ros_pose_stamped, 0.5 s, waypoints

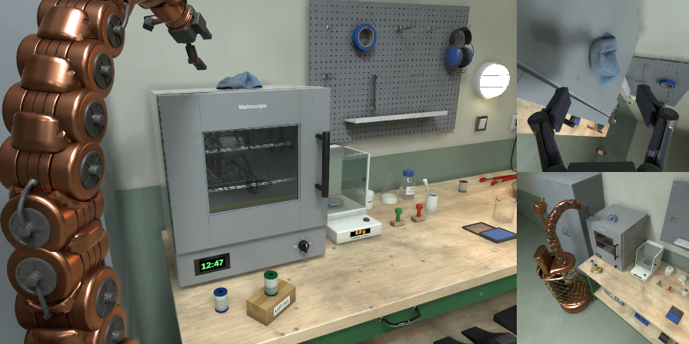R 567 66 684, 86 11 -50, 50 7 87, 80. Camera -223 -458 612, 87 42 -27, 42 -91 -3
pose: {position: {x: 0.5672, y: 0.0659, z: 0.6837}, orientation: {x: 0.572, y: 0.651, z: 0.375, w: 0.331}}
gripper: {position: 0.0798}

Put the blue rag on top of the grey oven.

finished: true
